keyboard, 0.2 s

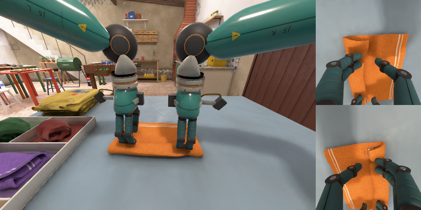R 72 218 257, 1 100 5, -14 6 -99, 30, tips 0 -24 146, 12 23 147, -12 23 147. L -77 217 274, 0 100 6, 13 -6 99, 29, tips 0 24 145, 12 -23 147, -12 -23 147. Base. Head 0 24. Camera 251, 0 41 91, 100 0 0

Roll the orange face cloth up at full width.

R> d1 r3 w6 i5 z7 thumb 0 -2 0 index 0 3 0 middle 0 3 0 L> d1 r2 w6 i5 l1 z6 thumb 0 2 0 index 0 -2 0 middle 0 -2 0
